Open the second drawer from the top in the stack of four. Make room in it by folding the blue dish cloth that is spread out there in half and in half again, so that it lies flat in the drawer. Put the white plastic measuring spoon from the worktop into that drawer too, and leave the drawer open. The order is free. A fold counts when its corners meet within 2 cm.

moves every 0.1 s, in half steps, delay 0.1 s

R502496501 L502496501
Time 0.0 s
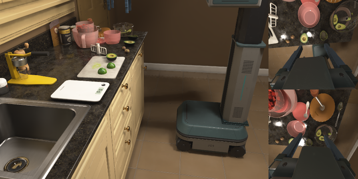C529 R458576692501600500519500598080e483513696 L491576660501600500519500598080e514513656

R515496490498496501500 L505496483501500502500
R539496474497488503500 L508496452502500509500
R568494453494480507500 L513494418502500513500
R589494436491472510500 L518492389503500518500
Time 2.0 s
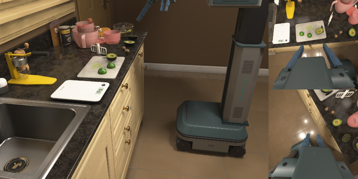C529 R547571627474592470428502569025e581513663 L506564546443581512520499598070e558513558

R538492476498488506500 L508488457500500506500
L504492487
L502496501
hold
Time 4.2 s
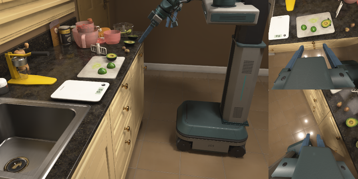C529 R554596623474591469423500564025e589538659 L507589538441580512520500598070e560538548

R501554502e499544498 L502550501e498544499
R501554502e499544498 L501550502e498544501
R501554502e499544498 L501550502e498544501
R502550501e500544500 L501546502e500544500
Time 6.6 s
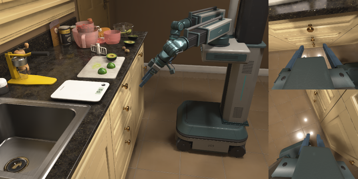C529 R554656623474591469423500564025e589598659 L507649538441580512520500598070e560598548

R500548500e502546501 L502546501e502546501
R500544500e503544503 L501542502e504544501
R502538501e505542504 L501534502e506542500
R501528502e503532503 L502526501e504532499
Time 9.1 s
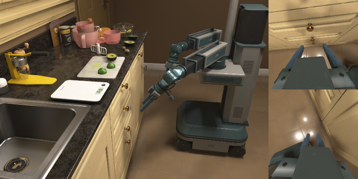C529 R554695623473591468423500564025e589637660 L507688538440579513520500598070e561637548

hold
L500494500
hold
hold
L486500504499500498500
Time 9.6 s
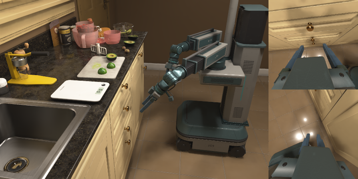C529 R554695623473591467423500564025e590638660 L507688538440579513520500598070e561638548

L467504505498500493500
L448510508498500491500
L435512510497498489500
L430512511497498489500
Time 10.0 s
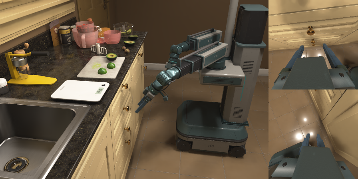C529 R554695623473591468423500564025e590638660 L499690539444582512520500598070e554638548

L433510510497500489500
L446508507498500491500
L463504506498500493500
L482500503
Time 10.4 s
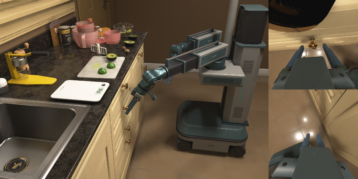C529 R554695623473591467423500564025e590638660 L486693540451586510519500598070e537638549

hold
hold
L501496502500500500460
L499496502500500500460
L500496500500500500460
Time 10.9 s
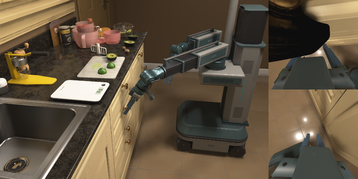C529 R554695623473591467423500564025e590638660 L485693540451587509520500598070e534638550

L502496501
L502496501500500500460
L501496502500500500460
L501496502500500500466
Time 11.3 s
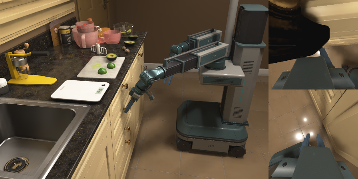C529 R554695623473591467423500564025e590638660 L484693540452587509519500598034e534638550

hold
hold
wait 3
L517496499
L539496495
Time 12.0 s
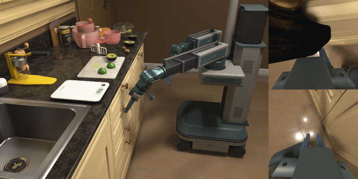C529 R554695623473591467423500564025e590638660 L485693540452587510520500598034e534638550

L575496486
L603496482
R502496501 L614496479
L610496480
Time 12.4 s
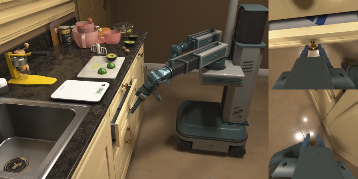C529 R554695623473591467423500564025e590638660 L497693538451587510520500598034e545638548

L608496479
R502496501 L608496479
L608496479
L607496481
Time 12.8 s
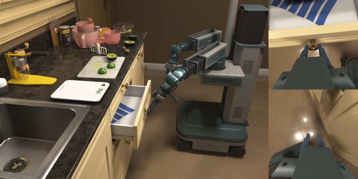C529 R554695623473591467423500564025e590638660 L519693533451587510520500598034e565638546

L607496481
L607496481
L606496481
L607496481
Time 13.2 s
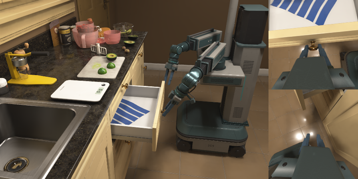C529 R554695622473591467423500564025e590638660 L540693529451586510520500598034e584638544

L606496481
L606496481
L606496481
L607496481
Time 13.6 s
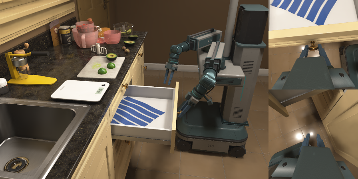C529 R554695623473591467423500564025e590638660 L562693525451586510520500598034e602638541

L607496481
L607498481
L607498481
L603498484
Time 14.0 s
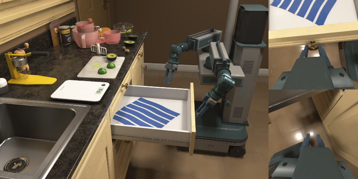C529 R554695622473591467423500564025e590638660 L584693520451586510520500598034e619638538

L582498489
L559498492
L530498498
hold
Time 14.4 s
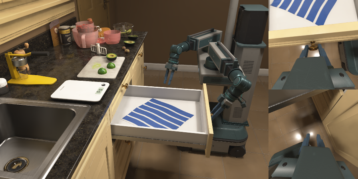C529 R554695622473591467423500564025e590638660 L601693517451586510520500598034e633638535

L503498505
hold
L503498505500498500516
hold
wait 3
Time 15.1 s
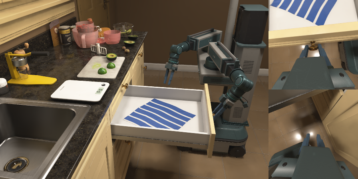C529 R554695623473591467423500564025e590638660 L602693517451587510520500598034e633638535

L500498500
L501496498
L511486497501500511500
L526476495501500519500
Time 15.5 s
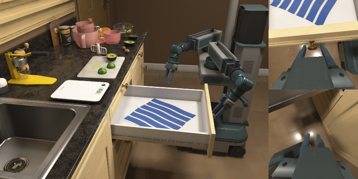C529 R554695623473591467423500564025e590638660 L603693517451587510519500598050e634638536

L536488490485506510500
L535504485463512498500
L528508477451510490500
L519500464445506488500
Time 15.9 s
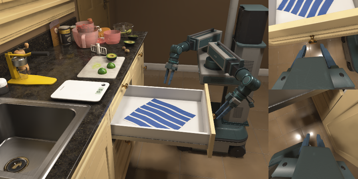C529 R554695623473591467423500564025e590638660 L609691515446584502524513596050e641638538

L507484446443500494500
L496464434443494502500
L486444425446488514500
L477426421448484522500
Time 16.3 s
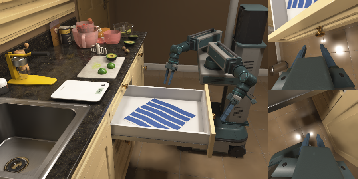C529 R554695623473591467423500564025e590638660 L611689504449580469525548584050e641638548

L468412422452482530500
L462402431457484533500
L447400439462482537500
L429408450469482535510
